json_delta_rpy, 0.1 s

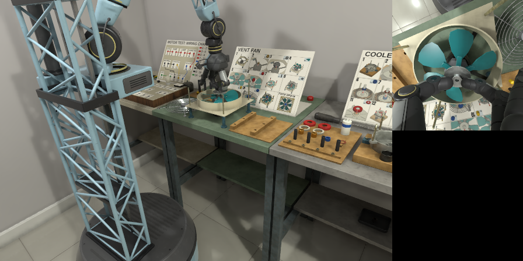R 453 -246 924, 5 -3 -100, 45 89 0, 14, tips 0 -21 157, 30 125 157, 0 17 160, -30 126 156. Camera -541 -923 1322, 68 58 -45, 61 -79 -8

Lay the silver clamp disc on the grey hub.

{"arm": {"position": {"x": -0.3, "y": 0.9, "z": -0.1}, "rotation": {"roll": -1.2, "pitch": -1.3, "yaw": 0.0}, "grip": 0.05}}
